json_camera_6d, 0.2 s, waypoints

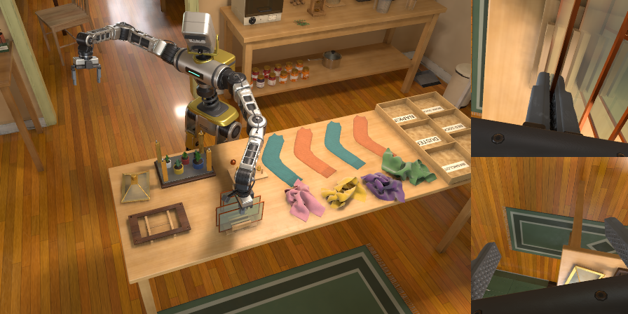R -750 -382 1998, -13 88 47, 78 -21 60, 110. L 26 228 1684, -3 72 69, -36 -65 67, 3. Base. Camera 1449, 3 -72 -69
{"right": {"position": [-0.750, -0.382, 1.998], "rotation": [-0.619, -0.436, 0.653, 0.775, -0.207, 0.597], "gripper": 0.110}, "left": {"position": [0.026, 0.228, 1.684], "rotation": [-0.933, 0.232, -0.277, -0.360, -0.654, 0.665], "gripper": 0.003}, "base": [0.000, 0.000, 0.000]}

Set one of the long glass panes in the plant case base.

{"right": {"position": [-0.751, -0.382, 1.998], "rotation": [-0.620, -0.435, 0.652, 0.774, -0.205, 0.599], "gripper": 0.110}, "left": {"position": [0.027, 0.185, 1.643], "rotation": [-0.932, 0.229, -0.280, -0.360, -0.643, 0.675], "gripper": 0.000}, "base": [-0.001, 0.000, 0.000]}
